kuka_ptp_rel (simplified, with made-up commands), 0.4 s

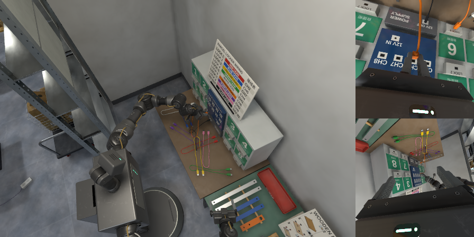R joints 78 56 -82 109 -40 16 70, 540 -171 319, 18 80 -57, -98 22 0, 110. L joints 58 57 -52 97 -63 -42 116, 651 443 255, 67 11 -73, -16 99 1, 15. Torso joints 845. Base. Camera 378 -339 1643, 5 50 -86, 96 -26 -10

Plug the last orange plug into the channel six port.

R: PTP_REL {A1 0.01, A2 0.03, A3 0.01, A4 0.09, A5 0.01, A6 -0.05, A7 0.04}
L: PTP_REL {A1 1.61, A2 -1.79, A3 -0.05, A4 -4.68, A5 -0.26, A6 1.10, A7 -2.51}
L: GRIP(0.0)
